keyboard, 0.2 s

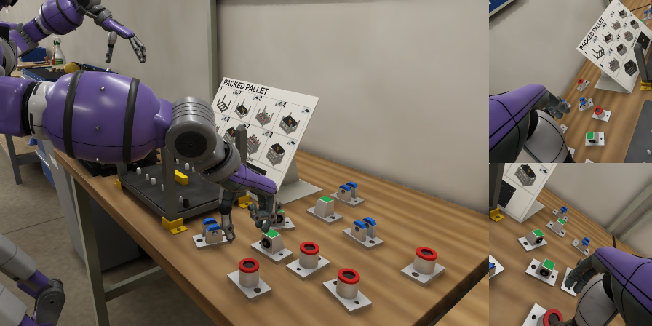R 6 338 566, -1 100 0, 83 1 56, 49, tips 15 15 124, 24 79 125, 6 79 125, -10 40 66. L -416 141 1367, 1 100 0, -100 1 -4, 96, tips 15 12 123, 21 -106 124, 4 -106 125, -13 -107 122. Base. Camera 451, 0 36 93, 100 0 0

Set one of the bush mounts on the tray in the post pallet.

R> x1 B 20 -6 -5.6
